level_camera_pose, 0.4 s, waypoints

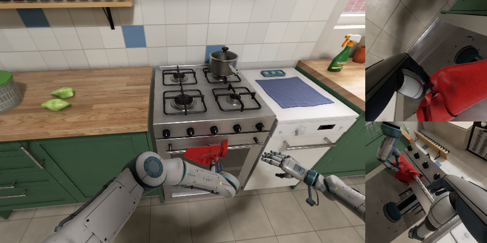R 413 677 443, -37 72 58, -67 -64 37, 93, tips 15 -10 122, 21 103 119, 4 105 123, -13 105 119, -28 102 98. L 149 709 481, 1 12 99, -1 -99 12, 0, tips 17 -40 123, 20 -54 121, 6 -51 124, -13 -51 120, -28 -52 106. Camera 1406, 0 66 75, 100 0 0
R603669361463572558433436537093t500500500i500500500m500500500r500500500l500500500 L537677370501512599499401512000t500500500i500500500m500500500r500500500l500500500

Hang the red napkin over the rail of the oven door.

L537677370501512599499401512059t497529499i500470502m498467498r501469500l499468500
